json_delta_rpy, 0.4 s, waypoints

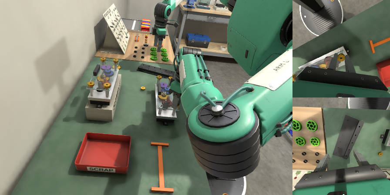R 431 -366 156, 0 0 -100, -21 98 0, 80. L 355 112 105, 1 0 -100, 59 81 1, 25. Base. Camera 519 657 552, -5 -79 -62, -99 -2 10

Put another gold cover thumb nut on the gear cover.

{"right": {"position": {"x": 0.0, "y": -0.3, "z": -0.1}}, "left": {"position": {"x": 0.0, "y": -1.0, "z": -2.7}, "rotation": {"roll": 0.0, "pitch": 0.1, "yaw": -48.8}, "grip": 0.00}, "base": {"forward": 0.0, "left": -0.1, "turn_left": 0.0}}
